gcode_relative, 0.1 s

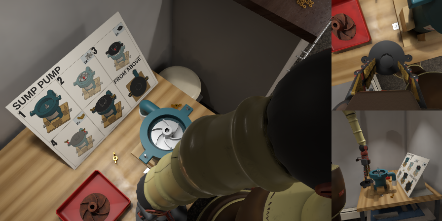R 308 287 78, 0 0 -100, 0 -100 0, 72. Camera 208 336 942, 36 -25 -90, -59 -81 -1

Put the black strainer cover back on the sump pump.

G4 P0
